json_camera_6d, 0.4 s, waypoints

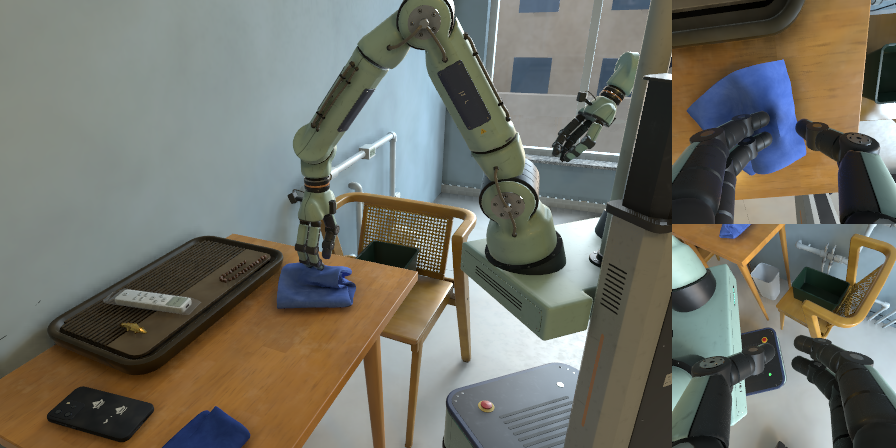R 659 -202 1408, -56 80 22, -4 -30 95, 23, tips 0 -23 176, 15 22 178, -15 21 178. L -38 79 1214, 3 91 40, 50 -37 79, 32, tips 0 27 177, 15 -28 179, -15 -27 179. Camera 1384, -4 -91 -41
{"right": {"position": [0.659, -0.202, 1.408], "rotation": [-0.826, -0.526, -0.201, -0.043, -0.298, 0.954], "gripper": 0.023, "thumb": [0.000, -0.023, 0.176], "index": [0.015, 0.022, 0.178], "middle": [-0.015, 0.021, 0.178]}, "left": {"position": [-0.038, 0.079, 1.214], "rotation": [-0.867, -0.176, 0.467, 0.498, -0.366, 0.786], "gripper": 0.032, "thumb": [0.000, 0.027, 0.177], "index": [0.015, -0.028, 0.179], "middle": [-0.015, -0.027, 0.179]}}

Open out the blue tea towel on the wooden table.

{"right": {"position": [0.659, -0.202, 1.408], "rotation": [-0.826, -0.526, -0.201, -0.042, -0.298, 0.953], "gripper": 0.023, "thumb": [0.000, -0.023, 0.176], "index": [0.015, 0.023, 0.178], "middle": [-0.015, 0.021, 0.178]}, "left": {"position": [-0.021, 0.071, 1.202], "rotation": [-0.527, -0.361, 0.769, 0.850, -0.196, 0.490], "gripper": 0.030, "thumb": [0.000, 0.027, 0.176], "index": [0.015, -0.025, 0.178], "middle": [-0.015, -0.026, 0.179]}}
